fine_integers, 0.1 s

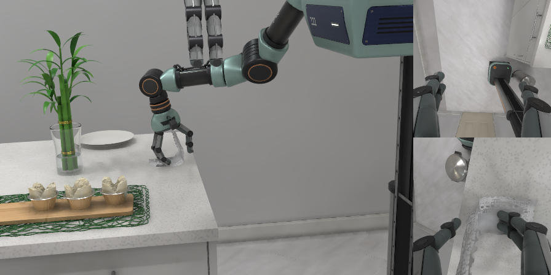R 402 -562 935, -24 -8 -97, 91 33 -26, 64, tips 0 -47 146, 12 34 146, -12 34 146. L 411 362 1343, 0 0 -100, 0 -100 0, 126, tips 0 75 145, 12 -74 147, -12 -74 147. Camera 485 1097 1415, -10 -96 -25, -99 12 -4
40201,-56168,93504,-17013,-24375,3114,6363,0,-4659,14584,1152,3414,14646,-1151,3414,14627,41087,36239,134292,31413,0,-24,12610,0,7515,14544,1151,-7409,14653,-1152,-7409,14653

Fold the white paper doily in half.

40735,-55951,93083,-16818,-24086,3707,5075,0,-3763,14534,1152,2883,14668,-1151,2920,14630,41115,36147,134318,31424,4,-47,12610,0,7516,14543,1152,-7410,14652,-1151,-7410,14652
